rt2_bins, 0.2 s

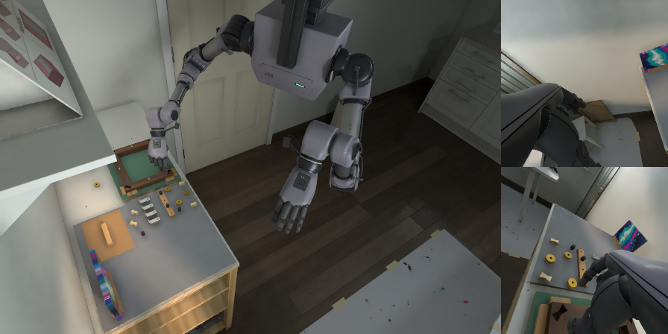R 335 -402 94, 3 3 -100, 82 57 4, 30, tips 15 17 125, 24 81 126, 5 43 75, -11 40 66, -27 38 59. L 520 209 436, 0 0 -100, -100 0 0, 96, tips 15 12 123, 26 -105 124, 5 -106 125, -16 -106 122, -40 -102 103. Base. Camera 1032 306 1142, -63 -26 -73, -46 88 8

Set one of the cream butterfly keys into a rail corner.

0 126 160 118 129 127 102 206 128 131 128 128 122 128 128 128 128 128 128 128 128 128 128 128 128 128 128 128 128 0 128 128 128 128 128 128 128 128 128 128 128 128 128 128 128 128 128 128
